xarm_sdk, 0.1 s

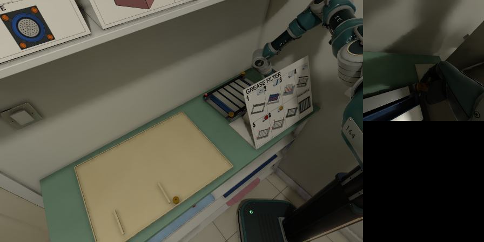R 65 -591 909, 0 1 -100, -99 10 0, 9, tips 12 30 125, 17 64 125, 7 45 70, -10 42 62, -21 41 56. Base. Camera 479 275 1649, 8 -65 -76, -100 -5 -7
arm.set_servo_cartesian([65.2, -591.3, 909.3, -179.8, 0.4, -95.8])
arm.set_gripper_position(83)
arm.move_thumb(11.8, 29.9, 124.6)
arm.move_index(17.1, 64.1, 125.1)
arm.move_middle(6.9, 44.6, 69.6)
arm.move_ring(-10.4, 41.9, 61.7)
arm.move_little(-21.2, 40.5, 55.9)
base.move(0.0, 0.0, 0.0)

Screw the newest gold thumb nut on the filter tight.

arm.set_servo_cartesian([65.6, -591.4, 909.4, -179.8, 0.4, -95.9])
arm.set_gripper_position(0)
arm.move_thumb(14.8, 29.9, 124.6)
arm.move_index(15.1, 64.1, 125.1)
arm.move_middle(6.9, 44.5, 68.8)
arm.move_ring(-10.4, 41.9, 61.8)
arm.move_little(-21.1, 40.5, 55.9)
